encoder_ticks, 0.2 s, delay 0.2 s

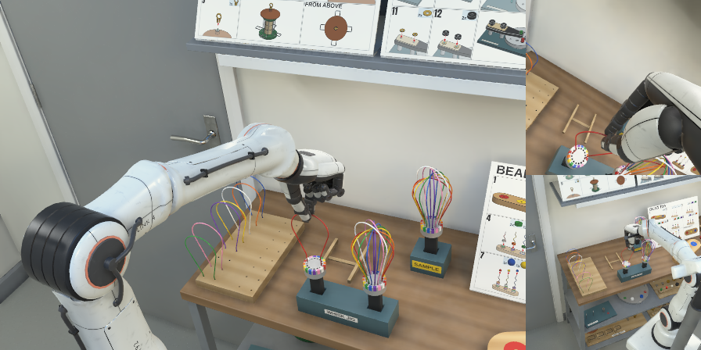R joints 23 -11 122 -8 35 -8, 541 -180 265, 5 0 -100, 91 -41 4, 0, tips 21 57 177, 23 78 179, 9 62 101, -14 58 90, -30 56 81. Torso joints 556. Base. Camera -477 -362 1098, 79 21 -57, 15 -98 -14
2313,1921,3432,1956,2446,1953,0,21,57,177,23,78,179,9,62,101,-14,58,90,-30,56,81,556,0,0,2048

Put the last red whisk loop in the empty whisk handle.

2314,1931,3442,1964,2422,1958,0,21,57,177,23,78,179,9,62,100,-14,58,89,-30,56,80,556,0,0,2048
